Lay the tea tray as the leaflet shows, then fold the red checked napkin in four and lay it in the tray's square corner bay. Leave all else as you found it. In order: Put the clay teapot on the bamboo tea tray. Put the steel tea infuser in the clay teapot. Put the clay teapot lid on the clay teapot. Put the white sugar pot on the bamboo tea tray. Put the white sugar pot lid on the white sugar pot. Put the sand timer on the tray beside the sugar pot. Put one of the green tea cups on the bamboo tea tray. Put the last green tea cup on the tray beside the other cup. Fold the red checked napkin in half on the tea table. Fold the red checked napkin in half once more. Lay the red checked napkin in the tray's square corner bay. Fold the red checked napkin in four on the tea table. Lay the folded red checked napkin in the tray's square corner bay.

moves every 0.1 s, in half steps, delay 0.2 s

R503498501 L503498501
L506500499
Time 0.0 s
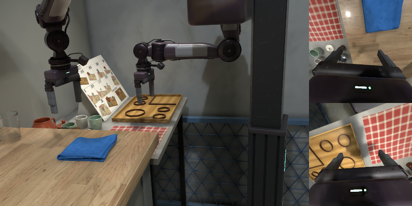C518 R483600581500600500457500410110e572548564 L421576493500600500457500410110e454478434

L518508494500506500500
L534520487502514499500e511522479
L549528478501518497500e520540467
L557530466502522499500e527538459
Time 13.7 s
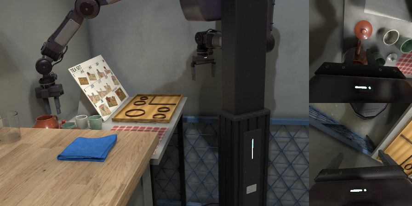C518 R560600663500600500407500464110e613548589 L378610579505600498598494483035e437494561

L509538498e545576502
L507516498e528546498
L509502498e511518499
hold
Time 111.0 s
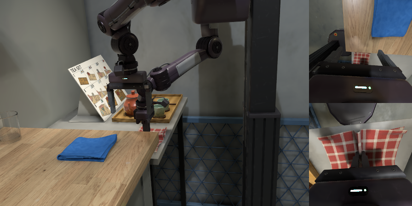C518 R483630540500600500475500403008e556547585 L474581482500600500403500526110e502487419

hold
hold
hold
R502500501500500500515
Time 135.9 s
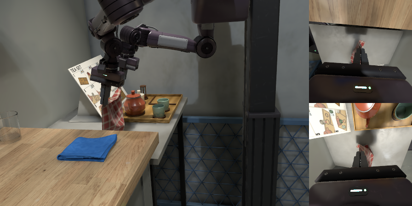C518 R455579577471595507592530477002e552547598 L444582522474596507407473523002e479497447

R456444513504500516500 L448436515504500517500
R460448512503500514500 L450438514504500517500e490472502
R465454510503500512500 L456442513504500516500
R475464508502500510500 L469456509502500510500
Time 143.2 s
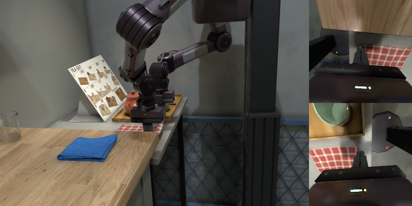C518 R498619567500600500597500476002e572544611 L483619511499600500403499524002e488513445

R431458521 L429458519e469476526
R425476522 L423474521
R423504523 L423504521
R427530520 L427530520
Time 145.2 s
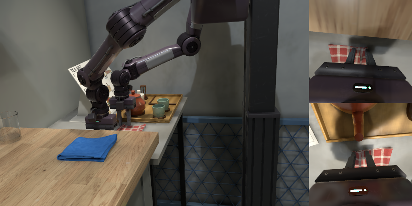C518 R457628579500600500597500476030e536544603 L442628522500600500403500524030e479514474

R503468489500514500500 L501436498
R504476485500526500503 L501412498500500500527e481458465
R505484478500534500500 L500402490e483454463
R505490476500536500505 L495402481500500500540e487454462
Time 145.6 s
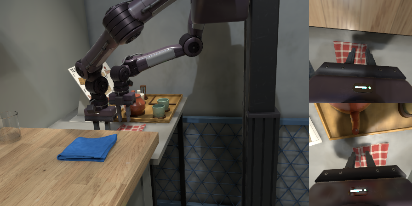C518 R457622577500600500595500469030e538545601 L442618522500600500403500524030e477511469

R503492477500536500500 L487412462500500498531
R502490475500538500506 L480424443500500498534
R504490474500538500500 L475432430
R506490474500538500500 L474438426500500500517
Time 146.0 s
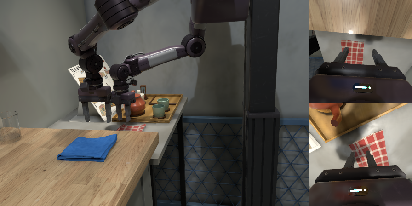C518 R457620572500600500583500444036e540546597 L439597516500600500403500524081e475501459

R505490476500536500500 L476444434
R503492477500536500503 L480454445500500500504
R505492476500538500500 L487468464e501476485
R505490476500538500500 L493480479e497480495
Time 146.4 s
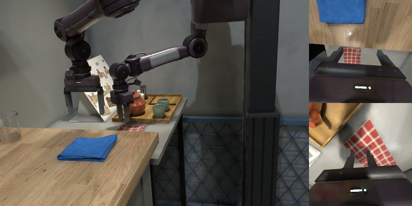C518 R458618566500600500563500422039e542546593 L433585500500600500403499524109e477493447

R505490478500536500500 L498488492
R505492476500536502503
R504492474500536502500 L502498501
R505490476500536500500
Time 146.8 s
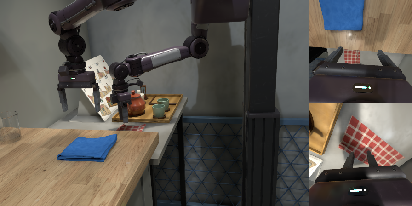C518 R458617561500600500538500408042e542546590 L431581496500600500403500524109e478489444

R503490477500538500500
R503490477500538500503
R505490476498536500500
R505492476498536500500
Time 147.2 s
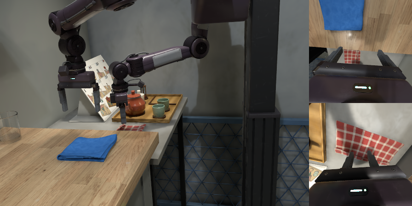C518 R458615555500600500510500400045e542546588 L431581496500600500403500524109e478489444

R505492478500534500500
R504492483500528500500
R503494489500520500500
R502496493500512500500
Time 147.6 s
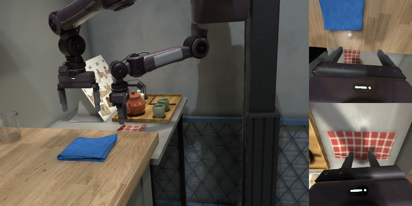C518 R459613549500600500483500401045e542546585 L431581496500600500403500524109e478489444

R501498498500506500500
R502498500
hold
hold
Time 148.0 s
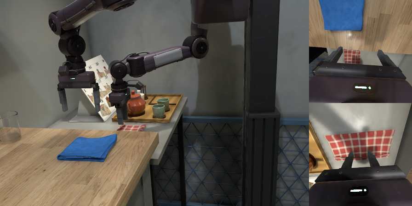C518 R459613548500600500475500403045e541546584 L431581496500600500403500524109e478489444

hold
hold
R503498503
R503498505
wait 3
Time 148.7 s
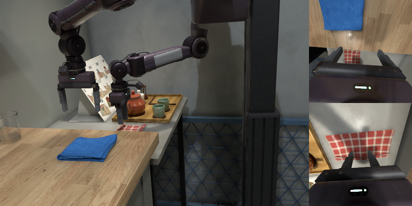C518 R459612548500600500475500403045e542546584 L431581496500600500403500524109e478489444

R502514501
R502532501
R502550501 L503498503
R502560501
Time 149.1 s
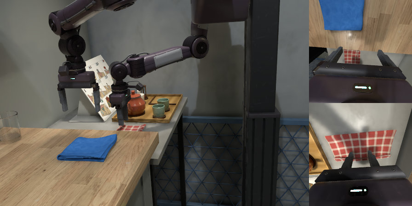C518 R459615548500600500475500403045e542546584 L431581496500600500403500524109e478489444

R502550500
R500534500
R502526501e484496504
R502520501
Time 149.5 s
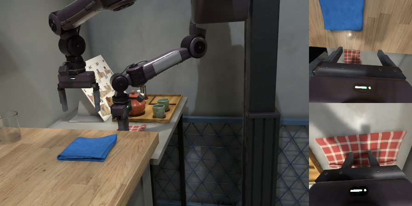C518 R459626548500600500475500403045e539545582 L431581496500600500403500524109e478489444

R503510503
hold
R503502503500500500490
R503502503500500500490
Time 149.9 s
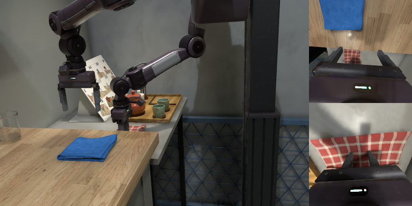C518 R459630548500600500475500403045e538545583 L431581496500600500403500524109e478489444

R503502503500500500490
hold
hold
R503502503500500500495
hold
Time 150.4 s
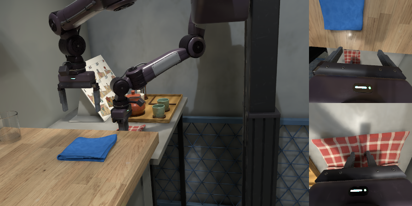C518 R459630548500600500475500403035e538545583 L431581496500600500403500524109e478489444

hold
hold
hold
R505502503500500500490
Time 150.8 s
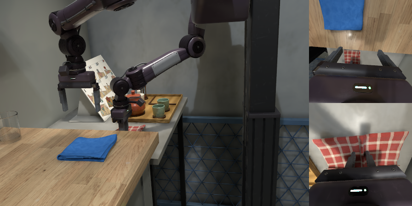C518 R459630548500600500476500403030e537545583 L431581496500600500403500524109e478489444

R505502503500500500490
R504502501500500500494
hold
hold
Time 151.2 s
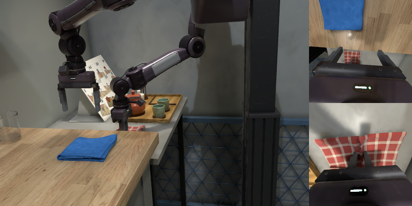C518 R459630548500600500476500403015e538545583 L431581496500600500403500524109e478489444

R505502503500500500493
R505502503500500500493
hold
hold
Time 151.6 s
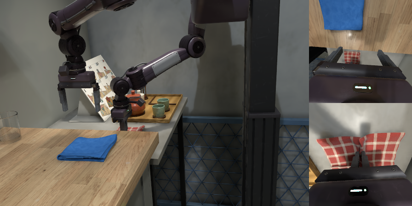C518 R459630548500600500476500403008e538545583 L431581496500600500403500524109e478489444

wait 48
R502502501500500500508
hold
hold
hold
hold
hold
hold
hold
R505502503
hold
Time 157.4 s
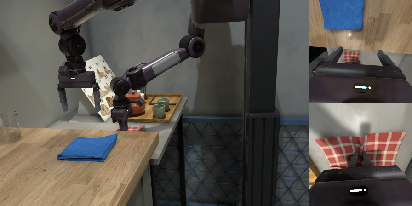C518 R459630548500600500476500403015e538545583 L431581496500600500403500524109e478489444

R505502503500500500515
hold
hold
hold
R503502503500500500516
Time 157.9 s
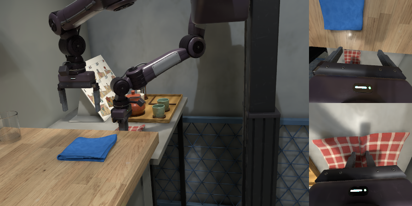C518 R459630548499600500476500403030e538545583 L431581496500600500403500524109e478489444

hold
hold
R505502503
L502498501
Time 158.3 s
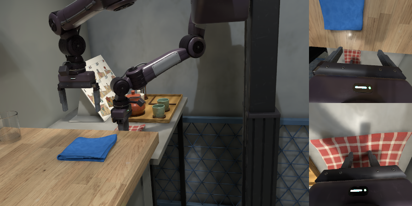C518 R459630548499600500476500403046e538545583 L431581496500600500403500524109e478489444

hold
R505498503
R505492503
R503488503500496500500
R503492503500486500500
R503498503500480500500
R501498504500478500500
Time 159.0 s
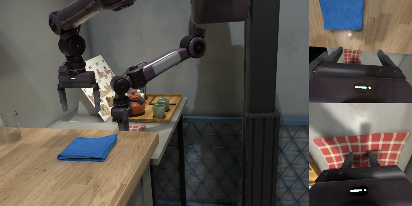C518 R459628548500600500479500402046e538545583 L431581496500600500403500524109e478489444

R501502506500482500500
R503510503
R502510501
hold
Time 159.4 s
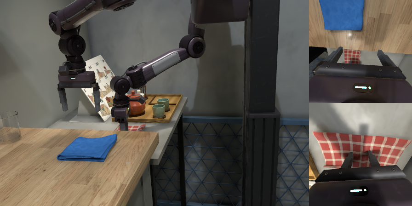C518 R459629549500600500493500400046e538545585 L431581496500600500403500524109e478489444

hold
R504502501500500500490
R504502501500500500490
R502502501500500500490
hold
R505502503500500500490
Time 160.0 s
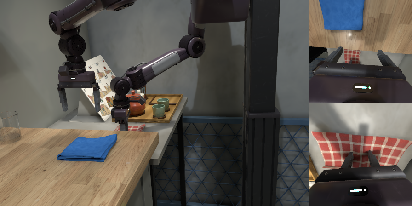C518 R459630549500600500493500400046e537545585 L431581496500600500403500524109e478489444

R505502503500500500493
hold
hold
R505502503500500500490
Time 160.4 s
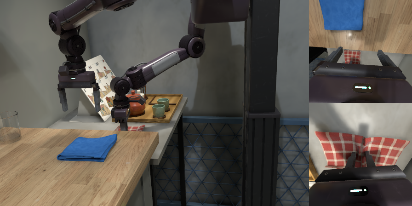C518 R459630549500600500493500400030e538545585 L431581496500600500403500524109e478489444

R505502503500500500490
R503502503500500500495
hold
hold
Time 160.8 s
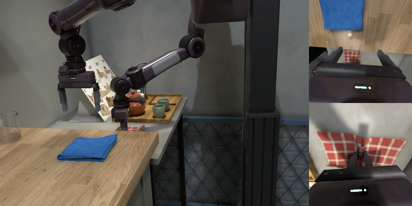C518 R459630549500600500493500400020e538545585 L431581496500600500403500524109e478489444

R504502501500502500493
R504502501500502500493
R505502503500500500495
hold
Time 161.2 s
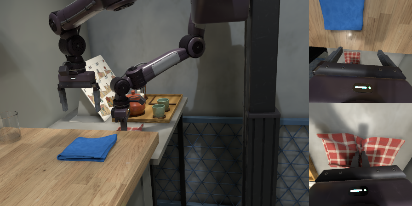C518 R459630549500600500493500400006e538545585 L431581496500600500403500524109e478489444

hold
hold
hold
hold
